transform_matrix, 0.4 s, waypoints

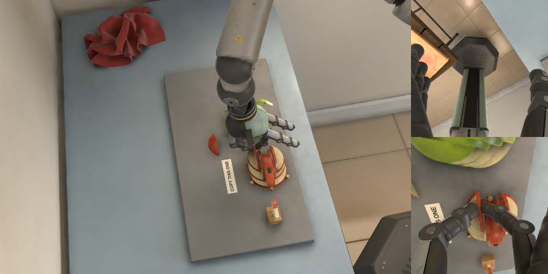R 244 -537 55, -11 10 -99, -68 72 15, 0, tips 0 -10 145, 23 92 138, 0 8 146, -23 92 138. L 485 -19 333, 0 0 -100, 0 -100 0, 126, tips 0 76 145, 23 -74 147, 0 -74 147, -23 -74 147. Base. Camera 883 -119 1270, -41 -36 -84, -57 82 -8
right matrix: -0.728 -0.677 -0.108 0.244 -0.685 0.722 0.098 -0.537 0.011 0.146 -0.989 0.055; gripper: 0.000; thumb: 0.000 -0.010 0.145; index: 0.023 0.092 0.138; middle: 0.000 0.008 0.146; ring: -0.023 0.092 0.138
left matrix: 1.000 0.000 -0.002 0.485 0.000 -1.000 0.001 -0.019 -0.002 -0.001 -1.000 0.333; gripper: 0.126; thumb: 0.000 0.076 0.145; index: 0.023 -0.074 0.147; middle: 0.000 -0.074 0.147; ring: -0.023 -0.074 0.147
base: 0.000 0.000 0.000

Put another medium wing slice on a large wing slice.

right matrix: -0.728 -0.677 -0.108 0.244 -0.685 0.722 0.098 -0.537 0.011 0.145 -0.989 0.055; gripper: 0.002; thumb: 0.000 -0.011 0.145; index: 0.023 0.094 0.137; middle: 0.000 0.009 0.146; ring: -0.023 0.094 0.137
